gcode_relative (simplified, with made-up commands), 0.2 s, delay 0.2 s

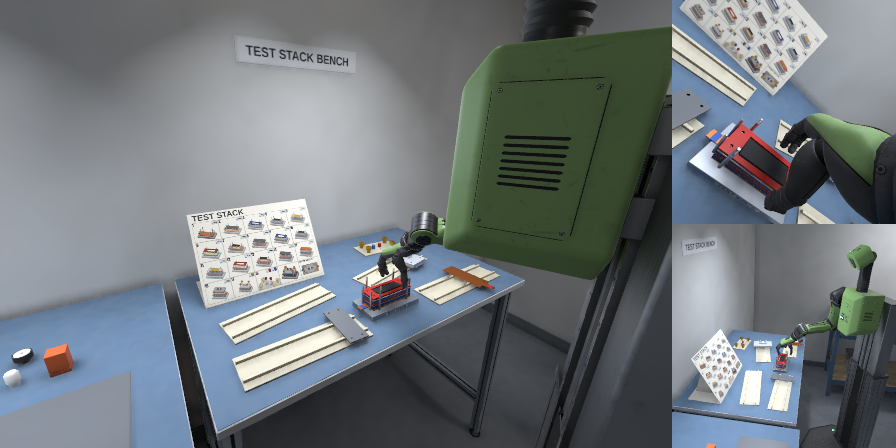R 341 -336 101, -5 -13 -99, 91 -41 1, 69, tips 15 5 125, 24 89 126, 6 88 126, -10 40 66. Base. Camera 42 461 559, 51 -80 -32, -84 -54 1

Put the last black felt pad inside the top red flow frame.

G91 G1 X-10.9 Y-0.1 Z6.6 A2.1 B-1.1 C0.5 S69.5
